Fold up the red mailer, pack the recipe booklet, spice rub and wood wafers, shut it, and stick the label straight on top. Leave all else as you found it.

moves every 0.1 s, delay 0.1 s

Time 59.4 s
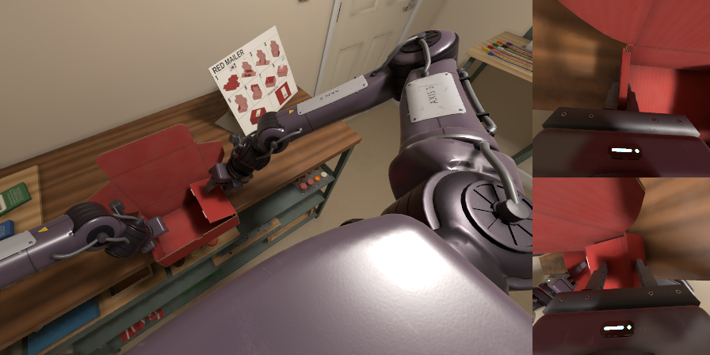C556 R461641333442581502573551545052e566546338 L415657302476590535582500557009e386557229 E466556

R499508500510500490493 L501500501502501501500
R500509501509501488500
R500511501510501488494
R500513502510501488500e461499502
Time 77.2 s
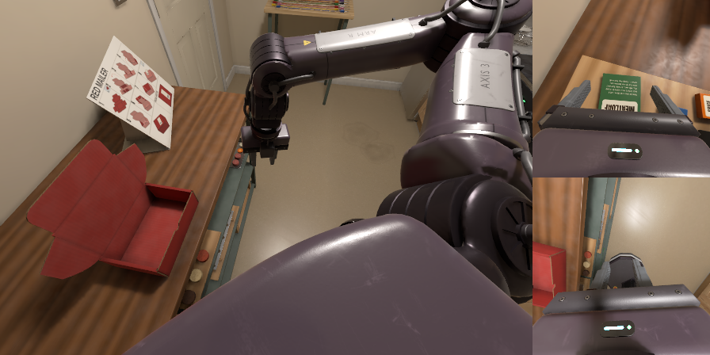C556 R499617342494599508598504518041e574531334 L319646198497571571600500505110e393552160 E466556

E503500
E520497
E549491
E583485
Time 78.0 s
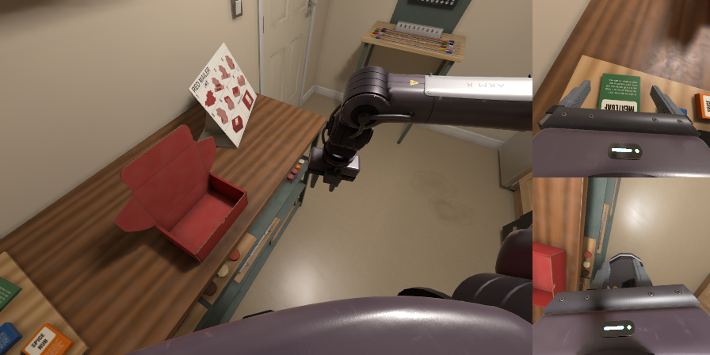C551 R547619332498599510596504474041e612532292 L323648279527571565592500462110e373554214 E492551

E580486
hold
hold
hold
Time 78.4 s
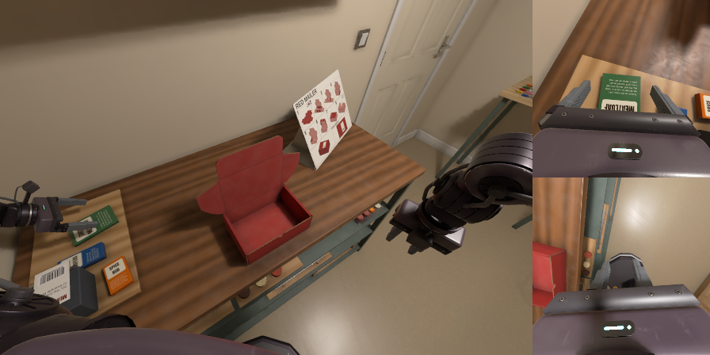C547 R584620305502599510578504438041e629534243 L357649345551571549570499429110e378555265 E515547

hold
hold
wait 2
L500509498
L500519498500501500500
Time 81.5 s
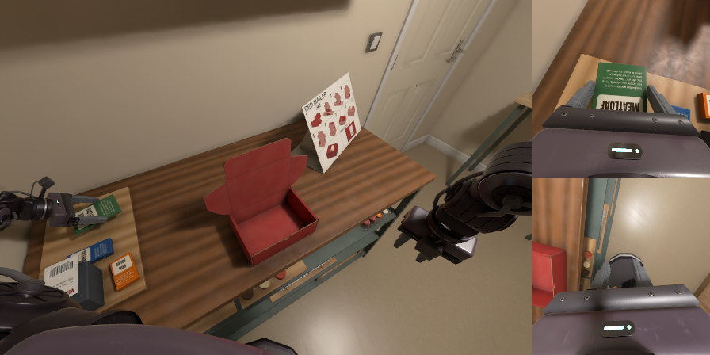C547 R586620303503599510577504436041e629534240 L360648348552571548568500427094e379557268 E516547

L532462508500504500500
L543480513500505500500
L551492516500505500500
L554494517500505500500e501502504
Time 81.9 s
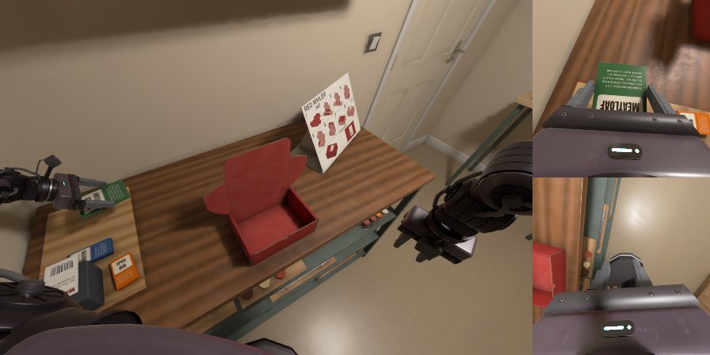C547 R586620303503599510577504436041e629534241 L375634354554571545564500423094e378542264 E516547

L555493516500505500500
L554492515500505500500
L553494514500506500500
L553494516500506500500
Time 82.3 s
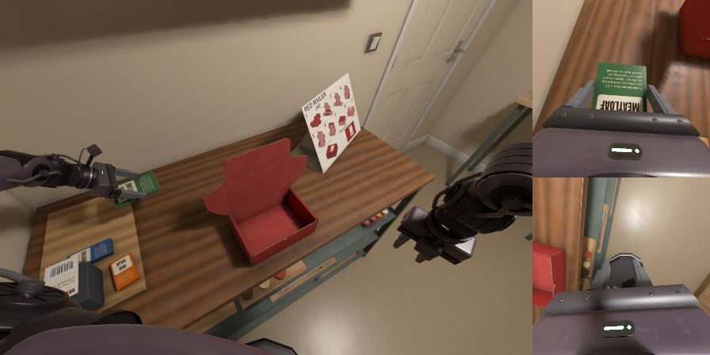C547 R586621303503599510577504436041e629534241 L399633362558571540558500418094e378543265 E516547

L553495516500505500500
L552496516500505500500
L553497515500505500500
L554497515500505500500
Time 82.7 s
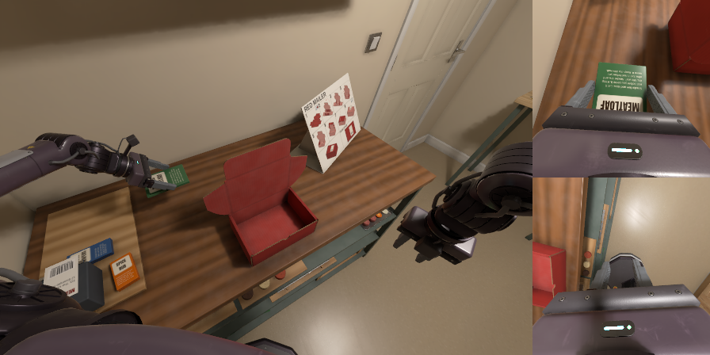C547 R586621303503599510577504436041e629534240 L422631370561571535550500414094e380556270 E516547

L554497516500505500500
L555497516500505500500
L558498517500505500500
L559498518501505500500
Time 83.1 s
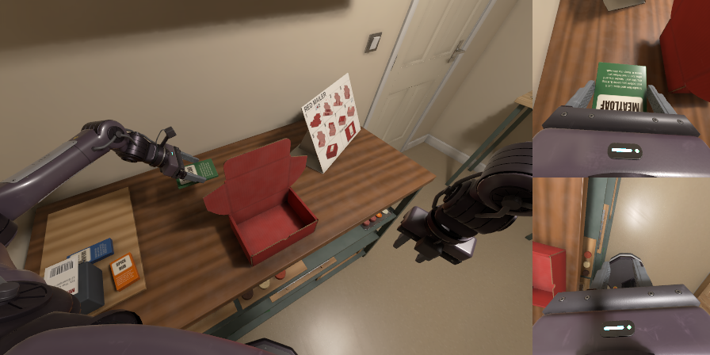C547 R586621303503599510577504436041e629534240 L446631379564571530543499410094e388570282 E516547

L553498516501505500500
L543498512500504500500
L524497506
L507498501
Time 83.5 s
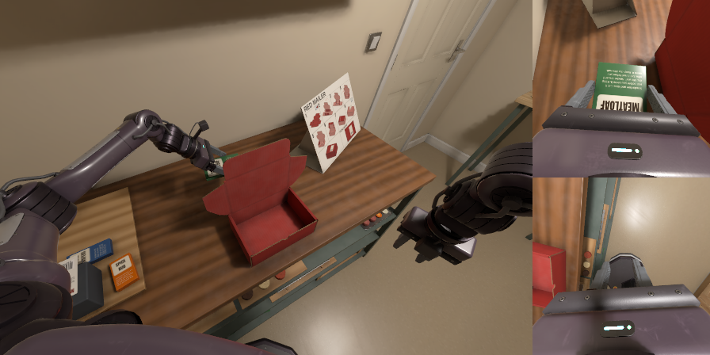C547 R585621303503599510577504436041e628534240 L467631386566571526537499407094e400576295 E516547

hold
hold
hold
hold
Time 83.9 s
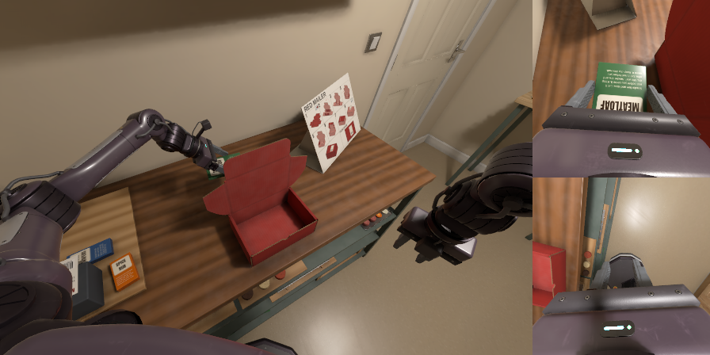C547 R585621303503599510577504436041e629534240 L467630386566571526537500407094e401576296 E516547

hold
L500499499
hold
hold
hold
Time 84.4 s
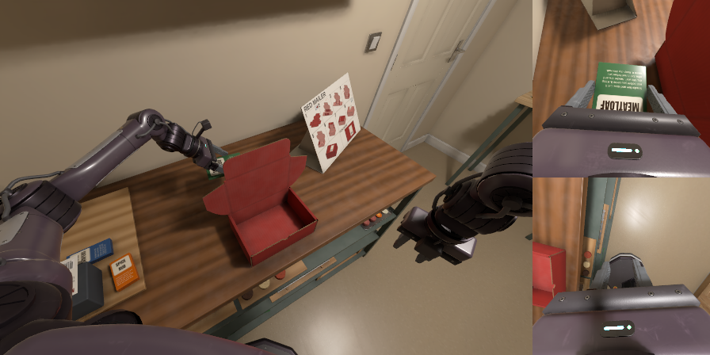C547 R585621303503599510577504436041e628534240 L467631386566571526537500407094e401576296 E516547

B500500501
B500497510
B501492527
L500499498 B501486544
B502483555
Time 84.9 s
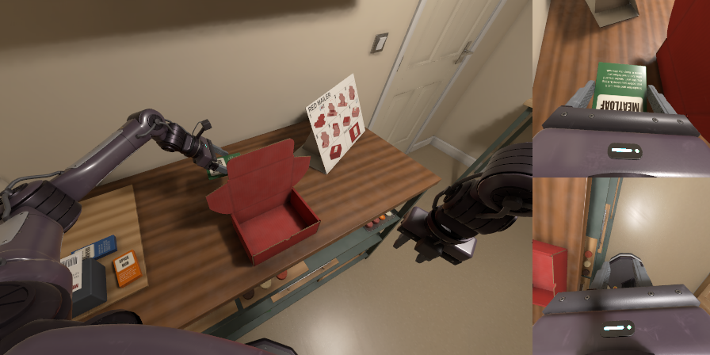C547 R586621303503599510577504436041e629534240 L467631386566571526537500407094e402576296 E516547

B502483558
B502484554
B501487544
B501492528
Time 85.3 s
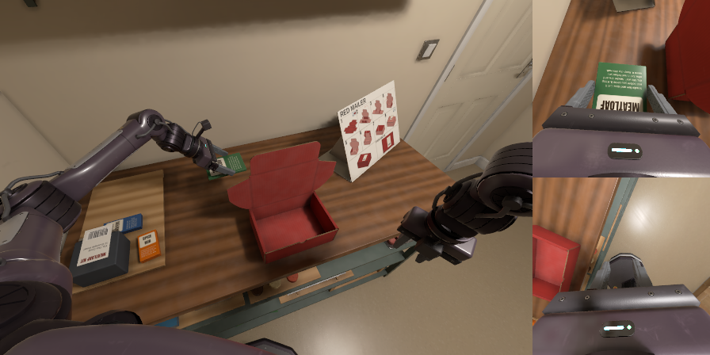C547 R585621303503599510577504436041e628534240 L467631387566571526537500407094e401576296 E516547

B500496512
B500496513
B500493529
B500488547
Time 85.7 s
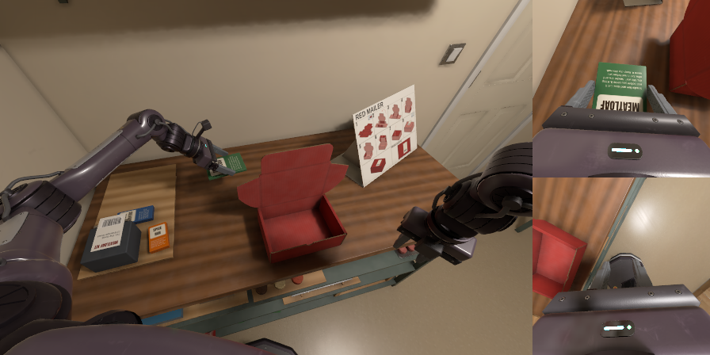C547 R585621303503599510577504436041e628534240 L467631386566571526537500407094e401576296 E516547

B500485556
B500484558
B500485554
B500488543
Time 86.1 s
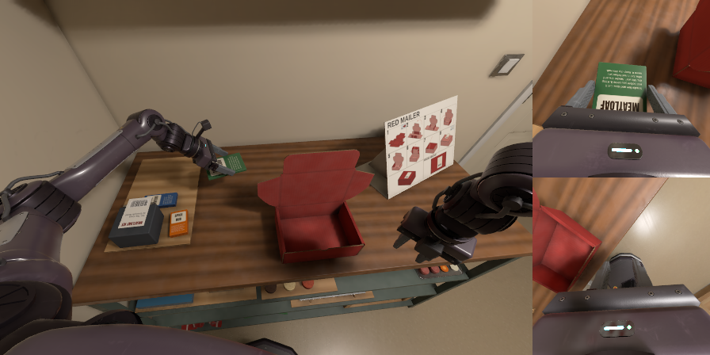C547 R585621303503599510577504436041e629534240 L467631386566571526537500407094e402576296 E516547

B500493526
hold
hold
hold
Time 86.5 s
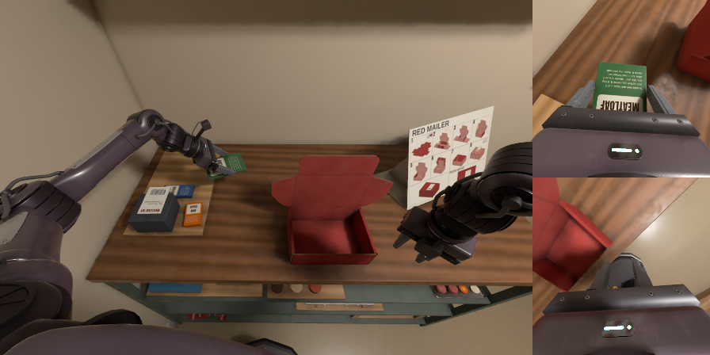C547 R585621303503599510577504436041e628534240 L467631387566571526537500407094e401576296 E516547

hold
hold
hold
L509499478500503500500
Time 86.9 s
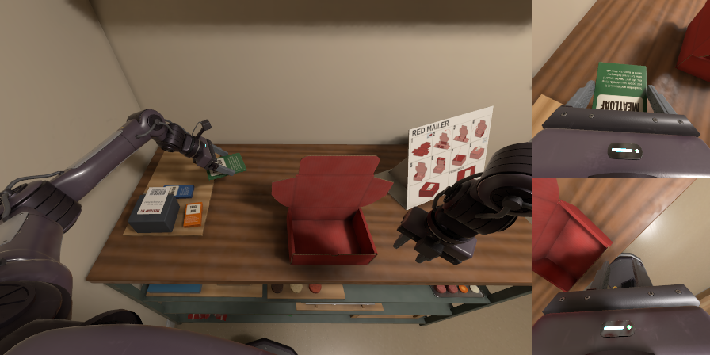C547 R585621303503599510577504436041e628534240 L467631386566571526537500407094e401576296 E516547

L519500457500505500500
L524501445500507500500
L525500440500508500500
L525500439500508500500
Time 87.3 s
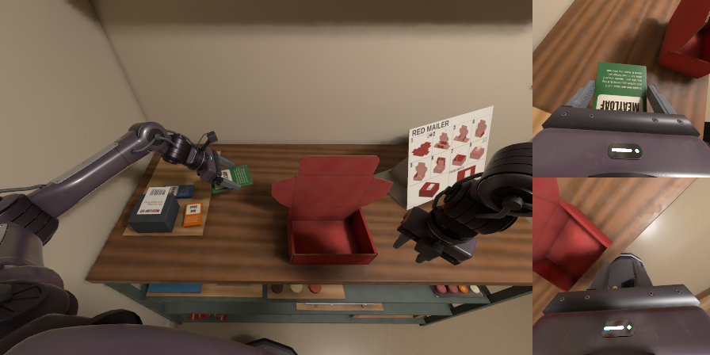C547 R585621303503599510577504436041e629534240 L476631368567571521530500404094e395577289 E516547

L525501439500508499500
L525501439500508499500
L524501441500508500500
L525501453500507500500
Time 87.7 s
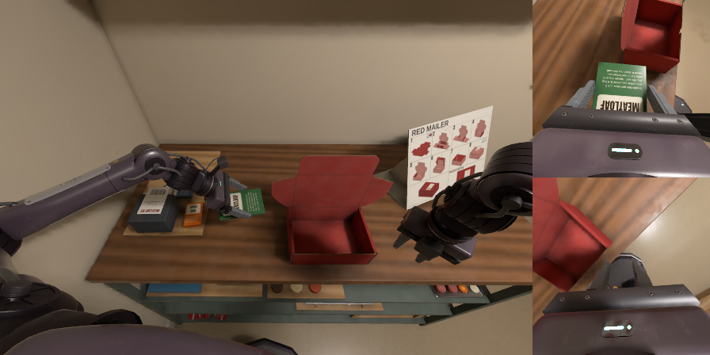C547 R585621303503599510577504436041e628534240 L487632342569571513518500402094e388574280 E516547

L528501469500505500500
L540502484500504500500
L552503495500504500500
L561503501500503500500
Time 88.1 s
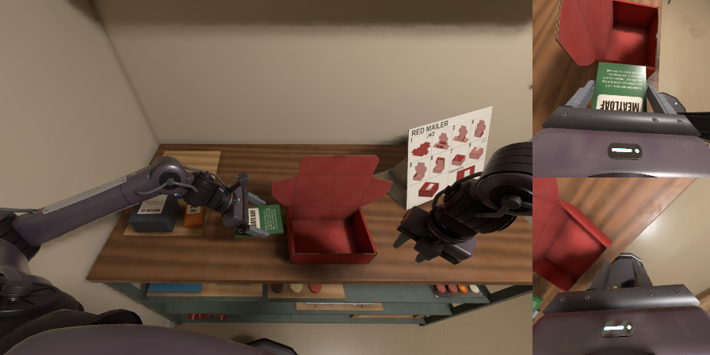C547 R586621303503599510577504436041e629534241 L503633331570571508511500401094e391579282 E516547

L564503501500502500500
L563502499500502500500
L560501498500503500500
L556502498501503500500
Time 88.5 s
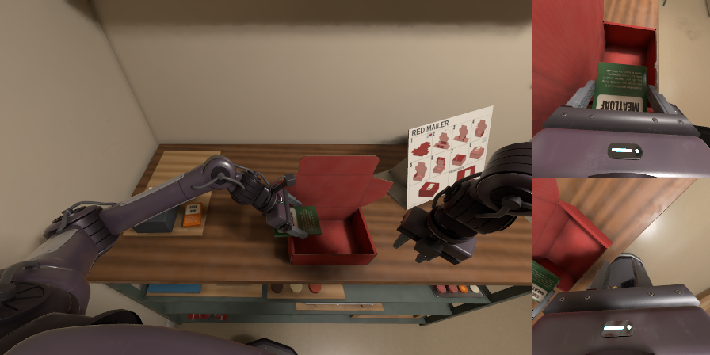C547 R585621303503599510577504436041e628534240 L531635332570571504506499400094e412592295 E516547

L552506499501502500500
L542521499500502500500
L531537499
L515545500
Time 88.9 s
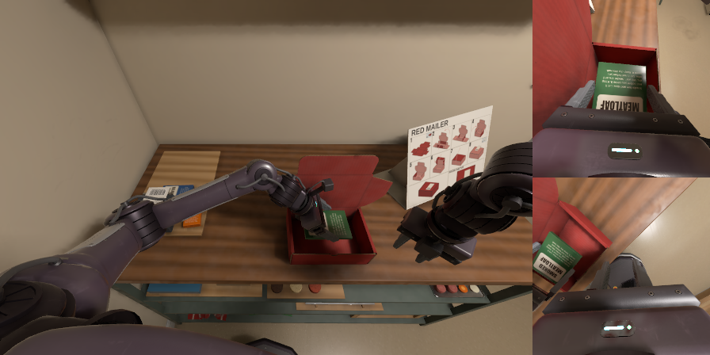C547 R585621303503599510577505436041e628534240 L552642332570571501502500400094e433596302 E516547

L502544500
L496534500
L496524500
L497515500
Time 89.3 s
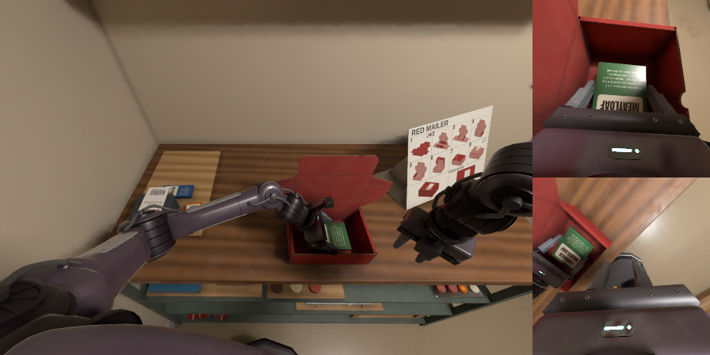C547 R585621303503599510577504436041e628534240 L555659332570571501502500400094e438601299 E516547

L498509499
hold
hold
L498499500
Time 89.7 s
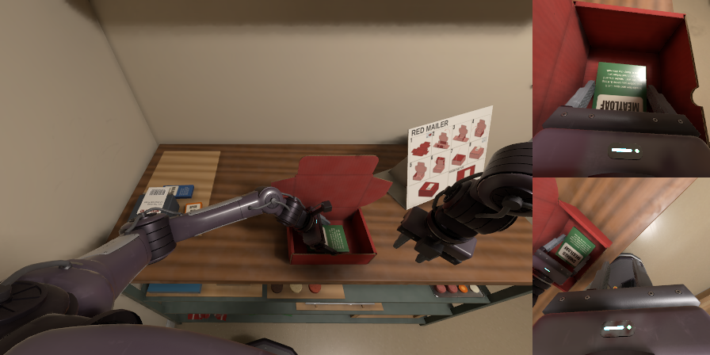C547 R585621303502599510577505436041e628534240 L555663332570571501502500400094e439602298 E516547

hold
L499499499500500500510
L499499499
hold
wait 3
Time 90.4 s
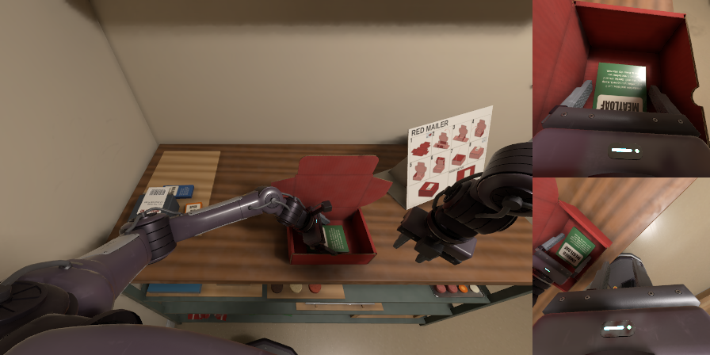C547 R585621303502599510577505436041e628534240 L555663332570571501502500400104e439602298 E516547

R500499499 L499495499e502502499
R509499497 L499474499
R520499496 L498451499500500500477
R528499494 L490441501499497501500
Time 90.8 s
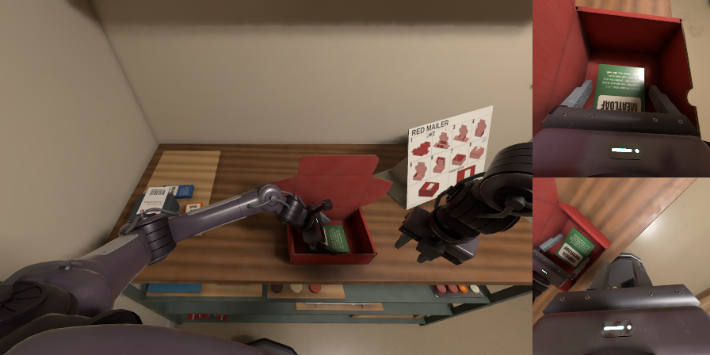C547 R587621302503599510577504436041e629534239 L555658332570571501502499400104e438602298 E516547

R532500493 L479446500496494503474
R533499493 L463465501494490505500
R534499494 L448484503492486508500
R532499494 L439495503490483509500
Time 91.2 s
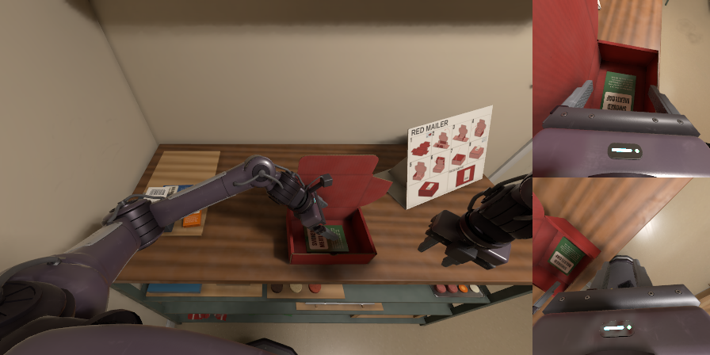C547 R601621301502599510577505436041e631538229 L546636333567574505512495401095e430595302 E516547

R530499495 L435498503490481509500e465492490
R525499495 L434498503491481508500e464489488
R519499496 L436497502491481508500e461477491
R510499497 L437498503492480508500e463472492
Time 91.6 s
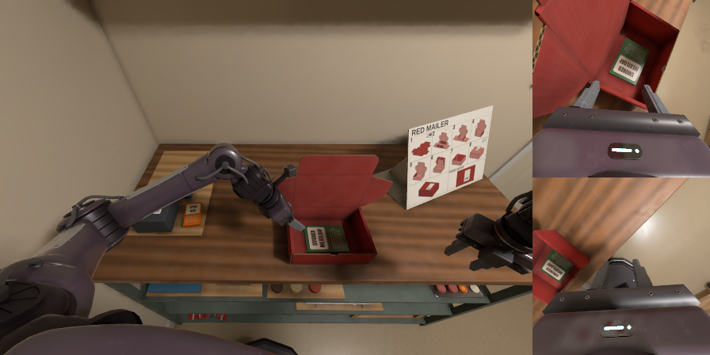C547 R615621299502599510577505436041e633541222 L519634334555583510540485409078e414591298 E516547

R503499499 L436499505492479509500e465469491
L436501508492476509500e470471490
L437502512493473509500e475471490
L438503513494472509500e480475490
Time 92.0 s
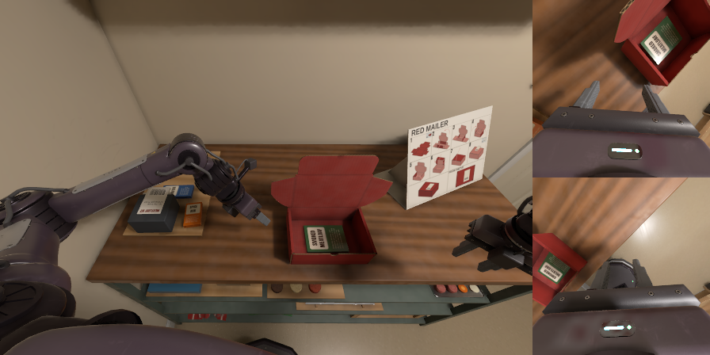C547 R618621299502599510577505437041e633541221 L491634336540590516569482430078e398578293 E516547

L438502515495471509500e483478490
L436502515497469509500e485479489
L435502514499469509500
L438503513500471508500
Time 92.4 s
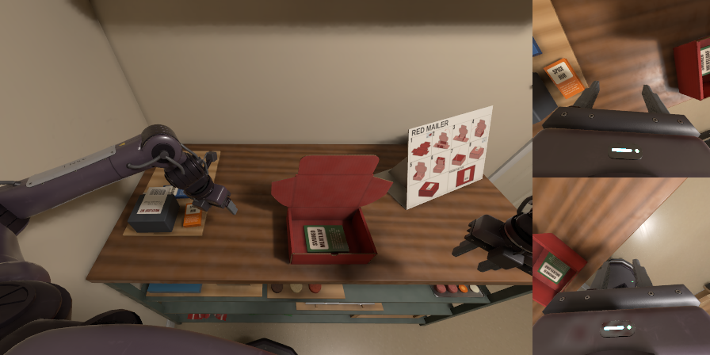C547 R618621299502599510577505436041e633541221 L463635342519596522594489469078e389566287 E516547

L445507511500474507500
L457526509501480505500
L469543506501486504500
L483531502501492502500
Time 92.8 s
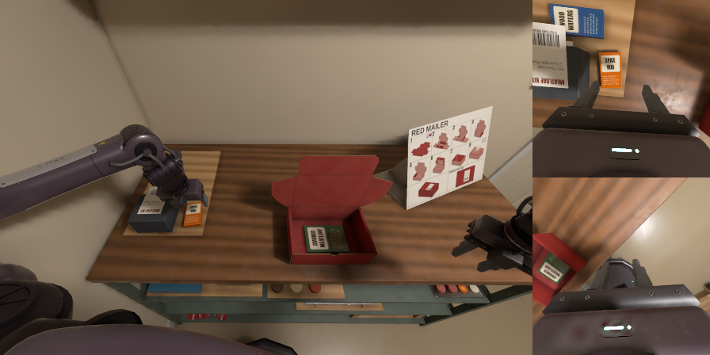C547 R618621299503599510577505436041e633541221 L440641347500597525600498508078e385563282 E516547

L495510500
hold
hold
hold
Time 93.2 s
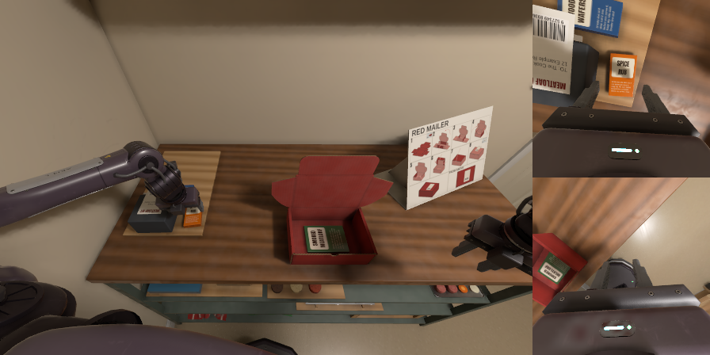C547 R618621299503599510577504436041e633541221 L435649348496597526599500515078e385564280 E516547

hold
hold
R500499500 L500500499
hold
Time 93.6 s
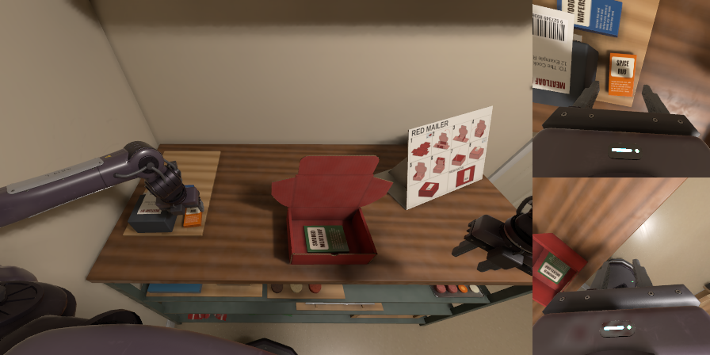C547 R618621299503599510577504436041e633541221 L435649348496597526599500515078e385564281 E516547

hold
hold
L501512494
L502524491
L501526493
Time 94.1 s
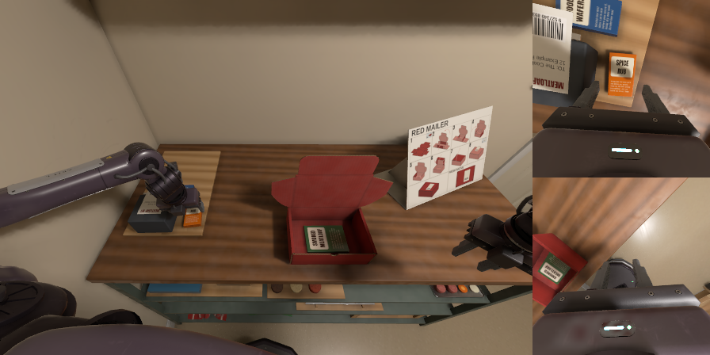C547 R618621299503599510577504436041e633541221 L435651347496597526599500515078e385565280 E516547

L500521497
L499514498
L499508499
hold
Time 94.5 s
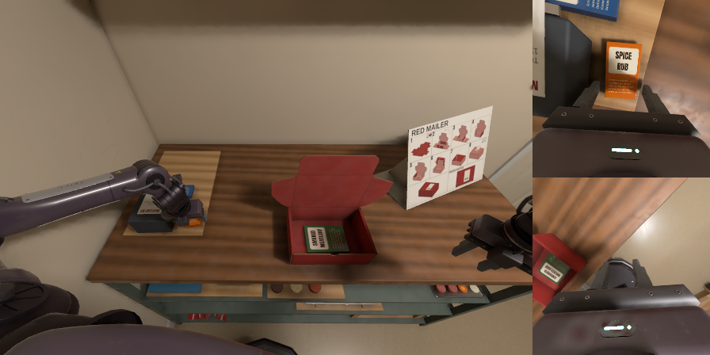C547 R618621299503599510577504436041e633541221 L436661345496597525599500515078e386568280 E516547

L500500499
L500499499500500500469
hold
hold
hold
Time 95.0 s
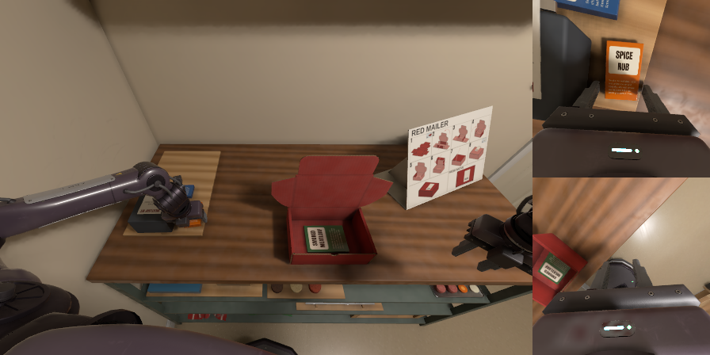C547 R618621299503599510577504436041e633541221 L436662345496597525599500515078e386568281 E516547

hold
hold
hold
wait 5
L500475499
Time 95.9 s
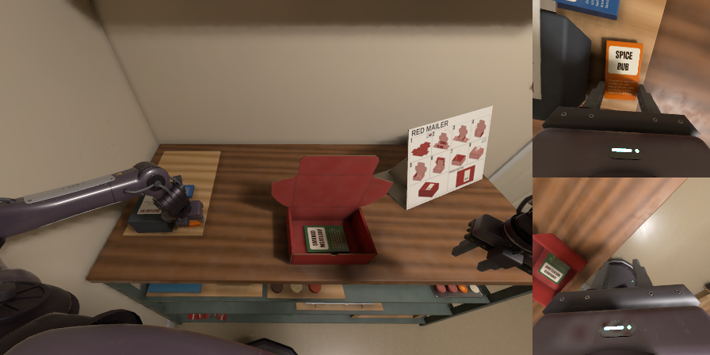C547 R618621299503599510577504436041e633541221 L436662345496597525599500515057e386568281 E516547

L501450499
L507441496
L516446492
R500500499 L525464489500501501500e509499516
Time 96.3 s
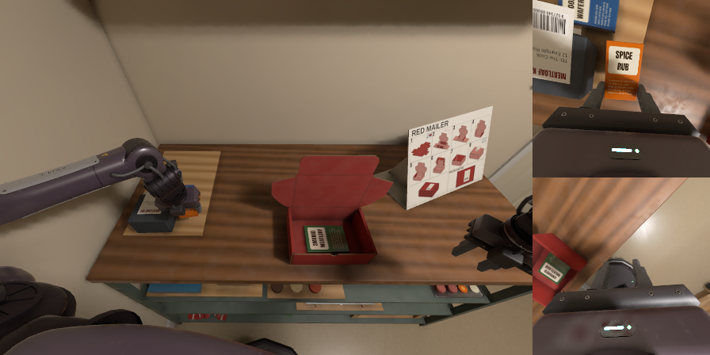C547 R618621299503599510577504436041e633541221 L438642344496597526599500515057e385563280 E516547

L533483486500502501500e514501522
L540492484500502500500e519495528
L546495482500502499500e523486533
L548495479500503500500e530483537
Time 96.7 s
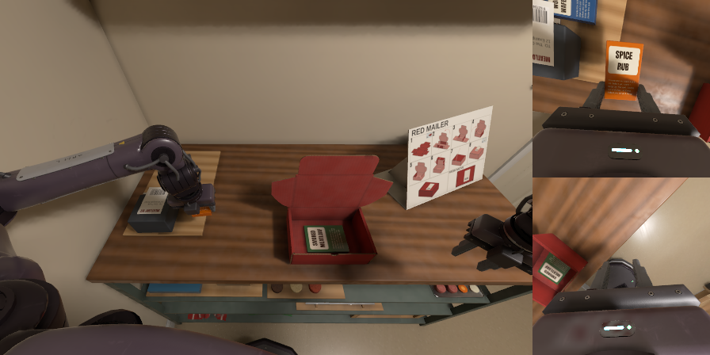C547 R618621299503599510577504436041e633541221 L454635339497597526599500512057e389562288 E516547

L550494476500503500500e538480539
Re499496503 L552495475500503500500e544481538
L553495477500503500500e552480537
Re500497502 L554497481499503500500e558476533
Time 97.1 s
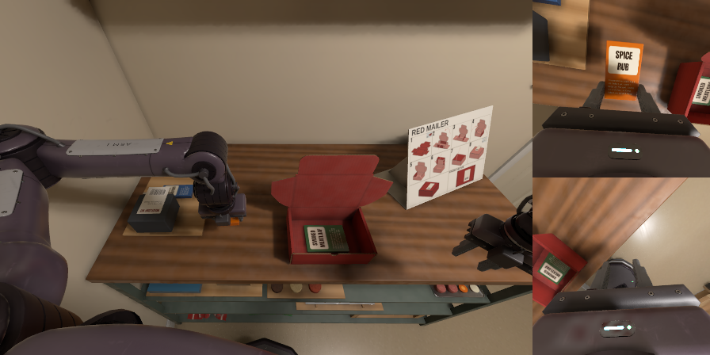C547 R618621299503599510577504436041e633541221 L477633329498596526600500508057e404554305 E516547

L554499488e563473527
L555500494500501499500e565472519
L556501498e567469510
L556502500500501499500e566476503
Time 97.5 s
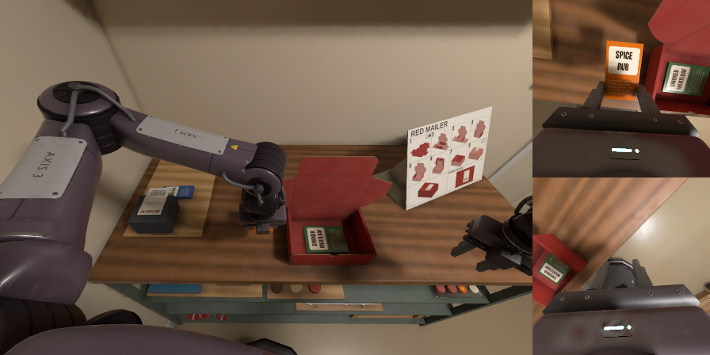C547 R618622299503599510577504436041e633540221 L501634326498597526600501506057e431542318 E516547

L556502500500501500500e562491499
L557502500
L558502499500502499500e558500490
L558501499e557499485
